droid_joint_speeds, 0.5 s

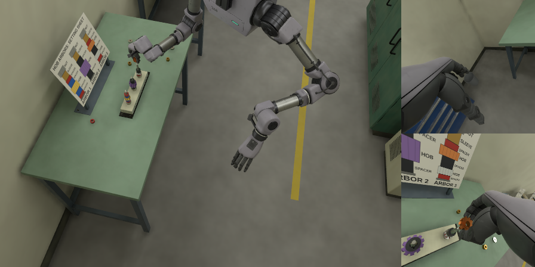R joints -9 7 103 -29 -101 100, 314 -418 200, 0 0 -100, -22 -97 0, 30, tips 15 22 124, 22 67 125, 5 67 125, -12 42 56, -28 39 51. L joints -24 56 122 30 -54 33, 408 432 305, 0 0 -100, -100 0 0, 96, tips 15 12 123, 26 -105 124, 5 -106 125, -16 -106 122, -40 -102 103. Torso joints 738. Base. Camera 1055 726 1677, -38 -32 -87, -69 72 3

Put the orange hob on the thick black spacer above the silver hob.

[0.01, -0.01, -0.06, -0.01, 0.03, 0.04, 0.84, 0.000, 0.000, 0.000, 0.000, 0.000, 0.000, 0.000, -0.002, -0.002, 0.000, 0.000, 0.000, 0.000, 0.002, 0.000, 0.00, 0.00, 0.00, 0.00, 0.00, 0.00, 0.00, 0.000, 0.000, 0.000, 0.000, 0.000, 0.000, 0.000, 0.000, 0.000, 0.000, 0.000, 0.000, 0.000, 0.000, 0.000, 0.000, 0.001, 0.000, 0.001]
